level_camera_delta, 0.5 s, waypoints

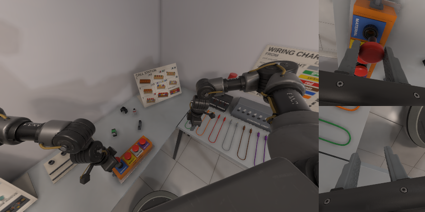R 206 586 400, 0 100 0, -5 0 -100, 40. L -218 579 184, 13 98 16, -77 0 63, 38. Base. Camera 1457, 0 71 70, 100 0 0

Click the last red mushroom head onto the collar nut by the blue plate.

R500500500 L505512499500501500462 B500500500
